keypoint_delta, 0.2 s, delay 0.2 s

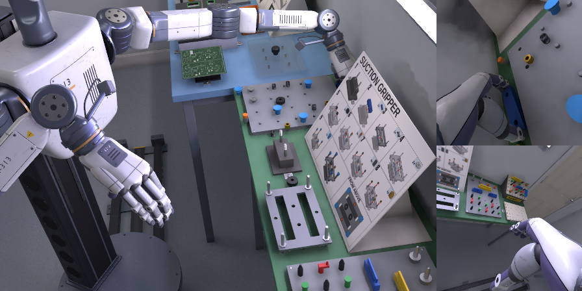R -203 626 605, 0 100 0, 89 0 -45, 96, tips 15 -12 123, 21 106 124, 4 106 125, -13 107 122, -28 104 102. L 319 918 1320, 21 97 7, -27 -1 96, 84, tips 15 3 125, 23 -96 126, 6 -96 125, -10 -40 63, -21 -39 57. Base. Camera 1754, -6 64 76, 100 10 0

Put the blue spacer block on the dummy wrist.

R500500500i500500500m500500500r500500500 L500497500504500486496500514t500470500i499515501m500516499r500500495l500499496 B500500500
